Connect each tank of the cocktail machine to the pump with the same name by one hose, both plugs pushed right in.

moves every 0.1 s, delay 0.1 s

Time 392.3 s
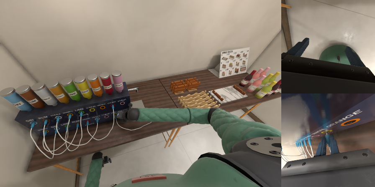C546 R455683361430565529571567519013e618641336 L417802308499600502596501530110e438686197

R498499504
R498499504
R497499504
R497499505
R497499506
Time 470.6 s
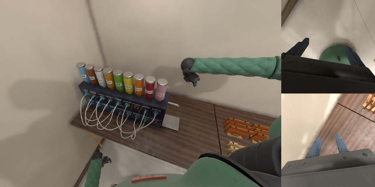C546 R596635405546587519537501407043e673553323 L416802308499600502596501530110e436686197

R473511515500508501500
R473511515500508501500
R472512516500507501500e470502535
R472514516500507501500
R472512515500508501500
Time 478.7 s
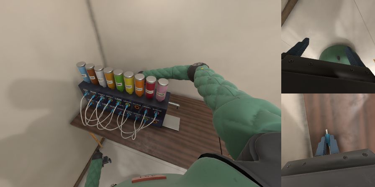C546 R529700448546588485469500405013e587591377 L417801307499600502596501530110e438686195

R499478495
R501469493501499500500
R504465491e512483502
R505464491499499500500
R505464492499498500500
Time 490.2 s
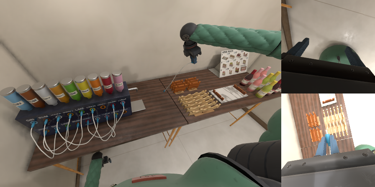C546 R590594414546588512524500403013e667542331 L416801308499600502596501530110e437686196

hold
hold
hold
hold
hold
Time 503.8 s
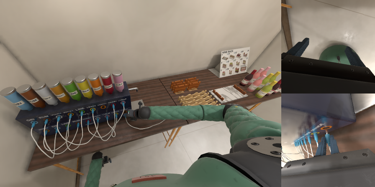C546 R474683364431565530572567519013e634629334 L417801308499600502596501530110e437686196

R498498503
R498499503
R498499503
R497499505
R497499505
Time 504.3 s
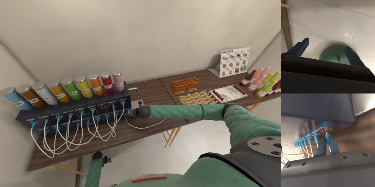C546 R473683366431565530571567519013e633629335 L417801308499600502596501530110e437686197

R497499504
R497499503
R497498504
R497499505
R497499506
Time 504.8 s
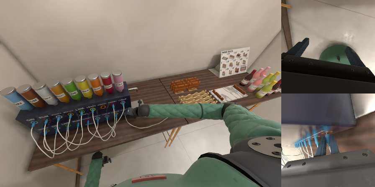C546 R473683367431566529572567518013e632628337 L417801309499600502596501530110e437686197

R497499506
R497499505501500500500
R497499505
R497499506
R496499507e496498505
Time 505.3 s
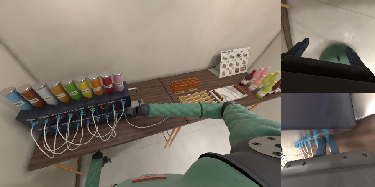C546 R472683368431566529572567519013e632628338 L417801309499600502596501530110e437686197

R499499499500500500500
R499499500501501500500
hold
R499499500
hold
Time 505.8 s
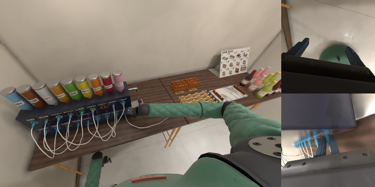C546 R473683368431566529572567519013e633627337 L417802308499600502596500530110e437686197

hold
hold
R500499499501501500500
R500499498
R500499497
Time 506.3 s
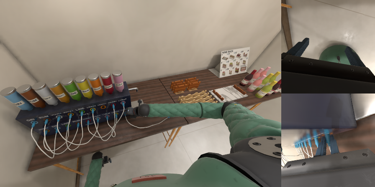C546 R473683368431566530572567519013e633627337 L417802308499600502596501530110e437686196

hold
hold
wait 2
R500499498500500500514
R500499499500500500513
hold
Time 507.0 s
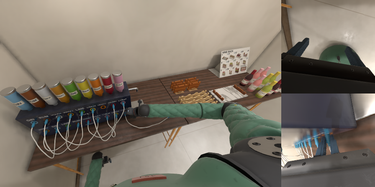C546 R473683368431565530572567519014e633628336 L417801308499600502596501530110e438686196

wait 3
R499498499
hold
hold
R499499499
hold
hold
R499499499
hold
R500499499
R500499499
hold
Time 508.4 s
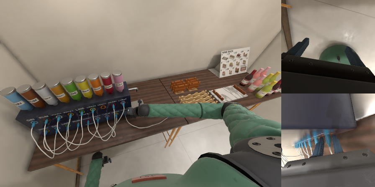C546 R473683368431565530572567519026e633628337 L417801308499600502596501530110e437686196

R500498498
R506491495
R513484492
R521480490500501499500
R526479489500502498504
R532482493501506495500
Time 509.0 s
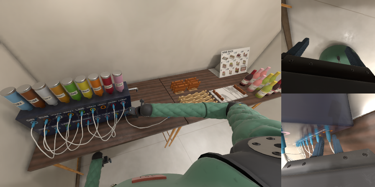C546 R478678366431566531572567519026e638624335 L417801308499600502596501530110e438686196

R536487497501511492500
R539490499501513490500
R542492501501513489500e518487491
R543494502501513489500
R541495502502514490500
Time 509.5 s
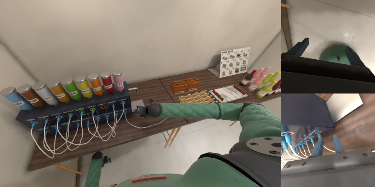C546 R497671364448574542583556505030e649618328 L417802308499600502596500530110e437686197

R538498501501514490500e511492495
R534500501499514491503
R531500502498514492500
R529501502498515492500
R527502502497515492495
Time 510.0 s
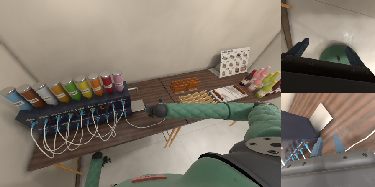C546 R516671366473581552590541483033e655613325 L417801308499600502596501530110e437686196

R526502502497515492500e499499502
R525503502497515493500
R524505501497515493500
R524506500497515493500
R524505500497515492500
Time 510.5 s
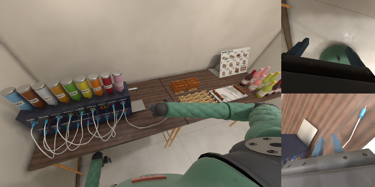C546 R529673367498586551586528457028e655614324 L417802308499600502596501530110e437686197

R524505501497515492500
R524506501497515493500e497502503
R525507501497515493500
R525507501497515494500
R526511500496515495500
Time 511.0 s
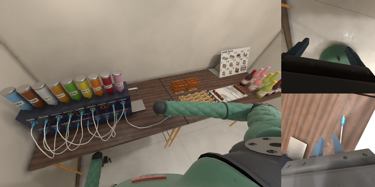C546 R542677369522587543573514433028e654615324 L417801308499600502596501530110e437686196

R527515500496515496500
R526517501496516496500
R524518501496515496500e500502498
R520516501497512497500
R514510501498508498500
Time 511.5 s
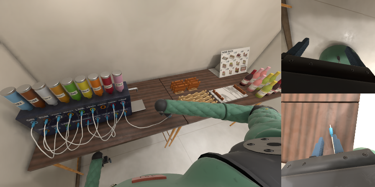C546 R555686371539588527552503415028e655617322 L417801308499600502596501530110e437686196

R506504499499504499500
R502500499500502500500
hold
hold
hold
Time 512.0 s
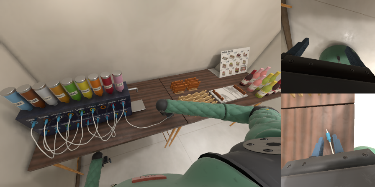C546 R559689372542588523545501411028e656617321 L417802308499600502596501530110e437686197

R500500499
R501502500500499500500
R502504501
R502504501500499500500
R501504500500499500500
R502504500
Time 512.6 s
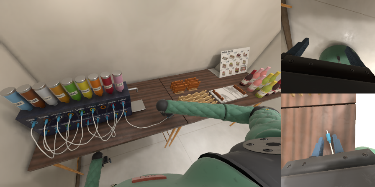C546 R560691372542588523546501411028e656617321 L417802308499600502596501530110e437686197

R502503500500499500500
R501503500
R500503500500499500500
R500504500500498500500
R500504500
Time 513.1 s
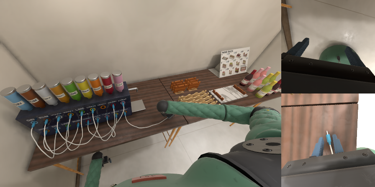C546 R561694373542588523548501412028e656617320 L417802308499600502596501530110e437686197

R500505500
R500504499501499500500
R500504499
R499504499
R499505499
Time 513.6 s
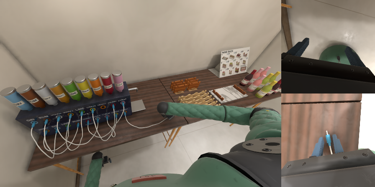C546 R562697373541588525550501413028e656618319 L417802308499600502596501530110e437686196

R499505499
R500504499
R500504499
R500503499
R499498499
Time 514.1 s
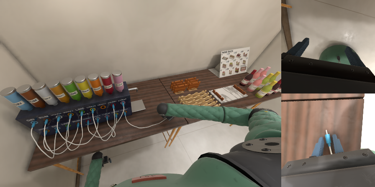C546 R562701373541588525550501413028e655619319 L417802308499600502596501530110e437686197

hold
hold
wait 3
R500498499500500500472
hold
hold
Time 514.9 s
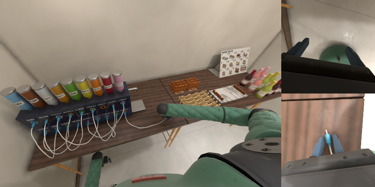C546 R561700373541588525550501413022e655619319 L417802308499600502596501530110e437686197

hold
hold
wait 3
R498489498500499499500
R496479498500498499500
R494470497500497500500
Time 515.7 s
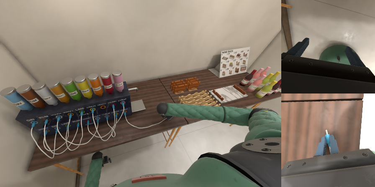C546 R561698373541588525550501414012e655619319 L417802308499600502596501530110e437686196

R491465497500496500500
R488464497500493500500
R485467497500490499500e500490509
R482469497501488499500
R479469498501486499500
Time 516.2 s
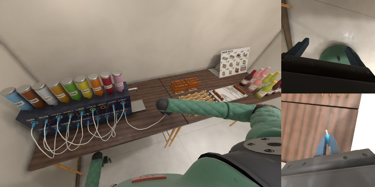C546 R555681371538587530561501421012e657615322 L417802308499600502596501530110e437686197

R477470497501486499500
R474470496501486500500
R471472495501486500500
R469474495501486499500e486501517
R469475494501486499500
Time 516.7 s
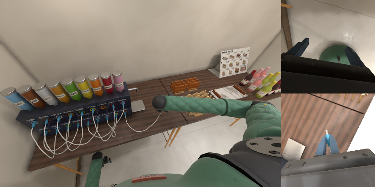C546 R543667369529587541580502440012e653614327 L417802308499600502596501530110e437686197

R469475493500486499500
R470478493500487500500
R469478492501487500500
R469480491501488500500e481503518
R467479490501487500500
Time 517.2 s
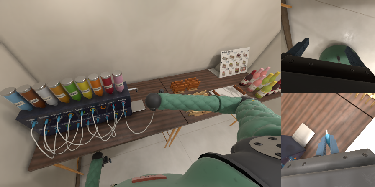C546 R527655365519586548592501461012e645615336 L417802308499600502596501530110e437686197

R467480490500487500500
R466481490500488500500
R466483490501488500500e474504518
R466484489501488500500
R465487489500488500500
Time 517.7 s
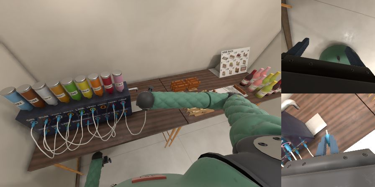C546 R511645360507585552599501484012e632617346 L417801308499600502596501530110e437686196

R464490489500488500500e471504516
R464494489500489500500
R464496489500491500500
R463498489499492500500
R463498489499493500500e465507512
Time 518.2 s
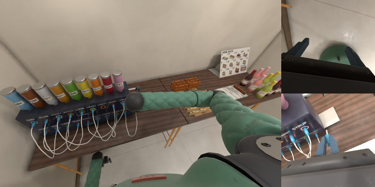C546 R493641355498585552600501503012e616621354 L417801308499600502596501530110e438686196

R464498488499494500500
R463498488499494500500
R462499489499494500500e463506509
R463498490499494500500
R464498490499494500500
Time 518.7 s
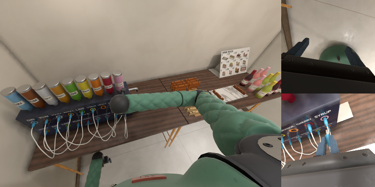C546 R476642350493586550599501513012e596625359 L417802308499600502596501530110e438686196

R464499490499494501500e466504507
R463501492500495501500
R463505494499496500500
R462509496499497500500
R465512500499497500500e471503500
